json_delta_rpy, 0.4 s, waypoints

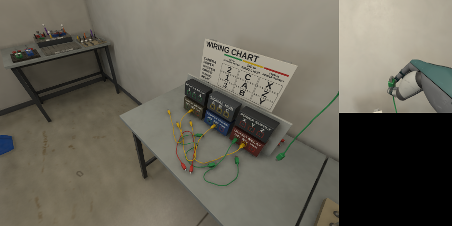R 496 306 712, 35 82 -46, 93 -25 26, 3, tips 15 35 124, 16 60 125, 7 45 62. Base. Head 60 41. Camera -18 246 708, 37 65 -66, 87 -50 0

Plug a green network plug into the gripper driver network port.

{"arm": {"position": {"x": -0.1, "y": 0.0, "z": 0.1}, "rotation": {"roll": 0.0, "pitch": 0.0, "yaw": -0.1}, "grip": 0.00, "thumb": {"thumb_x": 2.3, "thumb_y": 16.0, "thumb_z": -5.1}, "index": {"index_x": 2.4, "index_y": -15.9, "index_z": -5.9}, "middle": {"middle_x": 0.0, "middle_y": 0.1, "middle_z": 0.0}}, "base": {"forward": -0.1, "left": 0.0, "turn_left": 0.0}, "head": {"pan": -0.1, "tilt": 0.1}}
